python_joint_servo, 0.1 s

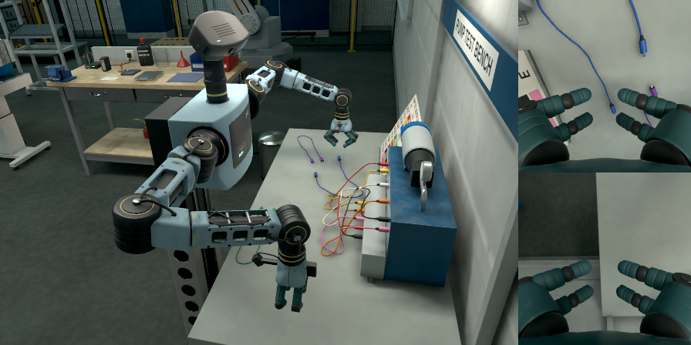R joints 69 98 -79 124 87 -80 -62, 345 -400 185, 0 0 -100, 1 100 0, 29, tips 19 -22 109, 19 23 109, -19 23 109, -19 -23 109. L joints 52 93 -72 93 92 -71 -9, 373 535 125, -1 -2 -100, -99 15 1, 29, tips 19 22 109, 19 -23 109, -19 -23 109, -19 23 109. Torso joints 811. Base. Camera 483 -1048 917, -25 83 -50, 96 26 -6
right.servo_j([1.205, 1.705, -1.378, 2.171, 1.512, -1.401, -1.085])
right.gripper.move(0.029)
right.move_thumb(0.019, -0.022, 0.109)
right.move_index(0.019, 0.023, 0.109)
right.move_middle(-0.019, 0.023, 0.109)
right.move_ring(-0.019, -0.023, 0.109)
left.servo_j([0.905, 1.617, -1.248, 1.617, 1.601, -1.235, -0.150])
left.gripper.move(0.029)
left.move_thumb(0.019, 0.022, 0.109)
left.move_index(0.019, -0.023, 0.109)
left.move_middle(-0.019, -0.023, 0.109)
left.move_ring(-0.019, 0.023, 0.109)
torso.move(0.811)
base.move(0.000, 0.000, 0.000)

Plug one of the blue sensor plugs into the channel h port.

right.servo_j([1.205, 1.704, -1.378, 2.171, 1.511, -1.402, -1.084])
left.servo_j([0.857, 1.539, -1.278, 1.318, 1.673, -1.159, -0.073])
left.move_thumb(0.019, 0.023, 0.109)
left.move_middle(-0.019, -0.024, 0.109)
